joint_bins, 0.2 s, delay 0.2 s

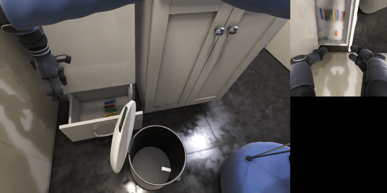R joints 97 32 -136 35 -67 42 8, 977 -623 334, 0 10 -100, 0 100 10, 68, tips 0 -46 176, 15 45 178, -15 45 178. Torso joints 272. Camera 739 -157 859, -17 -55 -82, -97 23 5

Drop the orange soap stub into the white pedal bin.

128 127 127 127 129 129 128 114 128 128 128 128 128 128 128 128 128 112
